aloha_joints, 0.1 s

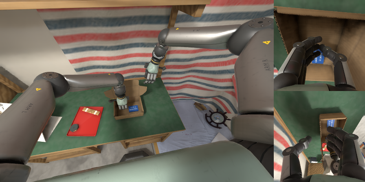R joints 112 33 -120 84 -60 28 -36, 619 -176 1016, 1 26 -96, -100 -1 -2, 40, tips 0 -30 145, 23 28 147, 0 28 147, -23 28 146. L joints 85 9 -113 78 -66 0 -21, 536 29 810, 0 0 -100, 100 -1 0, 0, tips 0 8 145, 23 -2 146, 0 -6 147, -23 -2 146. Torso joints 765. Base. Head -10 50. Camera 132 -14 1487, 63 -11 -77, -17 -99 0
[1.481, 0.150, -1.967, 1.353, -1.155, -0.003, -0.364, 0.00, 0.000, 0.008, 0.145, 0.023, -0.002, 0.146, 0.000, -0.006, 0.147, -0.023, -0.002, 0.146, 1.948, 0.576, -2.100, 1.470, -1.045, 0.495, -0.620, 0.32, 0.000, -0.030, 0.145, 0.023, 0.028, 0.147, 0.000, 0.028, 0.147, -0.023, 0.028, 0.146, 0.765, 0.000, 0.000, 0.000, -0.173, 0.873]

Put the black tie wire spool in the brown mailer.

[1.436, 0.135, -1.989, 1.306, -1.115, -0.023, -0.391, 0.00, 0.000, -0.003, 0.140, 0.023, 0.001, 0.145, 0.000, 0.001, 0.145, -0.023, 0.001, 0.145, 1.948, 0.576, -2.100, 1.471, -1.045, 0.495, -0.621, 0.31, 0.000, -0.030, 0.145, 0.023, 0.028, 0.147, 0.000, 0.028, 0.147, -0.023, 0.028, 0.146, 0.765, 0.000, 0.000, 0.000, -0.174, 0.873]
